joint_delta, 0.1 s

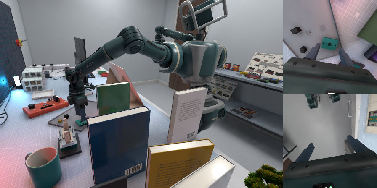R joints 109 11 -83 87 -71 101 -101, 416 15 289, 0 0 -100, 0 100 0, 110. L joints 51 121 -96 82 120 -56 52, 87 710 50, 0 0 -100, -98 -21 0, 63. Torso joints 304. Base. Camera -589 766 432, 79 -48 -38, -50 -86 5

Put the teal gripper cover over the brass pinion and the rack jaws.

L501495495496503502506500 B500500500
